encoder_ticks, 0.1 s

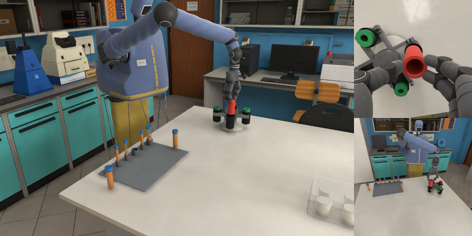R joints 116 -3 -113 89 -67 27 -92, 723 216 1139, 0 -2 -100, 7 -100 2, 32, tips 0 -27 175, 15 28 178, -15 27 178. Torso joints 790. Base. Camera 1724 -1063 1666, -71 59 -38, 65 76 -2
3373,2012,758,3060,1287,2350,999,32,0,-27,175,15,28,178,-15,27,178,790,0,0,2048

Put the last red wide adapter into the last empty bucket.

3372,2008,755,3063,1286,2344,1003,17,0,-4,167,15,8,172,-15,10,172,790,0,0,2048
